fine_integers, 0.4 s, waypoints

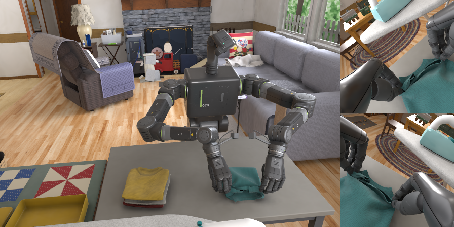R 637 -60 839, -1 21 -98, 100 5 0, 0, tips 13 40 125, 17 51 126, 4 50 126, -13 47 122, -28 49 109. L 653 72 839, -7 -20 -98, -96 29 0, 0, tips 11 -40 125, 17 -51 126, 4 -51 126, -13 -47 122, -28 -49 109. Base. Camera 1422 -320 1547, -90 6 -42, 8 100 -4
63733,-6045,83921,-20542,-21639,-2216,0,1311,4019,12457,1739,5100,12555,401,4982,12568,-1258,4669,12198,-2791,4853,10943,65332,7193,83874,17622,-23822,1831,0,1150,-3982,12477,1726,-5098,12554,370,-5102,12631,-1255,-4743,12202,-2796,-4936,10942,0,0,0

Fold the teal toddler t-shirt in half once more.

62425,-5869,83711,-20632,-21765,-2311,0,1807,6503,11353,1967,3526,11896,460,4327,12227,-1258,4752,12198,-2781,4931,10941,64063,7406,83634,17712,-23965,2077,0,1773,-6644,11355,1958,-3552,11919,454,-4290,12242,-1255,-4737,12203,-2784,-4965,10941,-9,1,-1
